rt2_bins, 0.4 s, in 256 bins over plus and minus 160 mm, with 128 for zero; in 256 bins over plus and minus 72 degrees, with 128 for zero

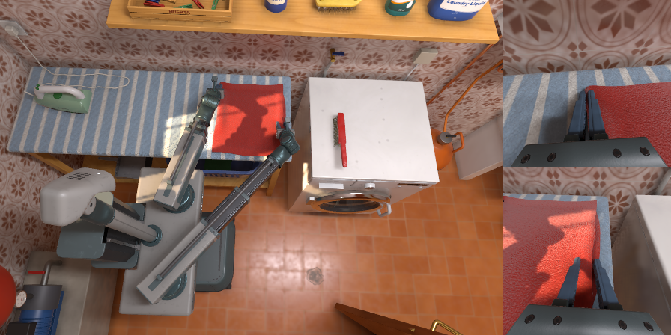R 505 563 19, -8 75 -66, 100 3 -8, 25. L 192 760 26, 8 78 -63, 100 -4 8, 4. Camera 348 -144 1400, 1 33 -95, 100 3 2

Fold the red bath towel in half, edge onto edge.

0 128 128 128 128 128 128 181 128 128 128 128 128 128 172
